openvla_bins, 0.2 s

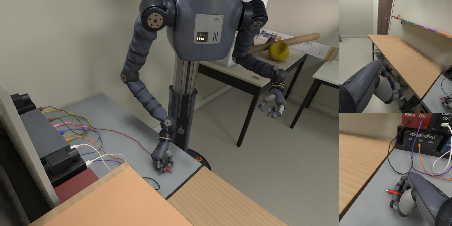R -12 272 966, 31 93 22, -71 38 -59, 0, tips 18 34 106, 19 56 108, 7 43 69, -10 40 61, -21 39 56. L 425 6 913, -72 69 8, -45 -55 71, 11, tips 18 -29 107, 17 -65 108, 6 -43 74, -10 -40 66, -21 -39 59. Base. Camera 786, 6 -81 -59

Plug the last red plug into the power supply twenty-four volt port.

128 125 126 128 128 128 0 128 128 128 128 128 128 128 128 126 128 128 127 127 128 127 128 128 128 128 128 128 29 128 128 128 128 128 128 128 128 128 128 128 128 128 128 128 128 128 128
